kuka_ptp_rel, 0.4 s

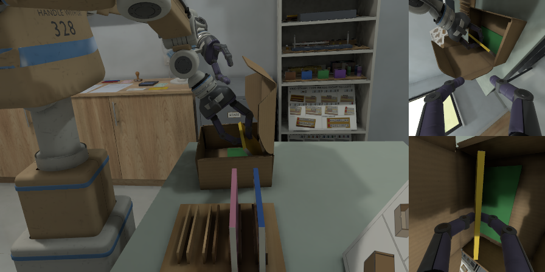R joints 88 -15 -117 72 -64 -30 0, 478 0 878, 57 -1 -82, -82 1 -57, 2, tips 0 -9 144, 0 10 146. L joints 71 68 -85 111 -24 10 64, 450 201 1013, 41 -76 -50, -15 49 -86, 48, tips 0 33 146, 0 -32 146. Torso joints 540. Base. Camera 419 -797 1169, -5 94 -33, 100 3 -7

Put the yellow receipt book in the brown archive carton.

R: GRIP(20.2)
R: SET_thumb({thumb_x 0.0, thumb_y -27.7, thumb_z 8.7})
R: SET_index({index_x 0.0, index_y 36.7, index_z 14.7})
L: GRIP(48.2)
